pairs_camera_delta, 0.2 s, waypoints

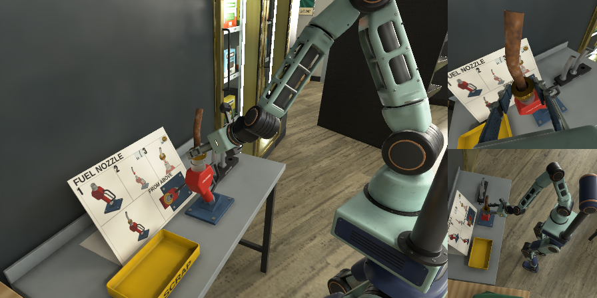R -77 5 911, -60 25 76, 68 -34 65, 54. Camera 720, 0 -88 -47

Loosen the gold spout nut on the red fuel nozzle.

position x=-1 y=-2 z=+2 rotation rx=+0.5 ry=-12.1 rz=-7.1 grip=-14
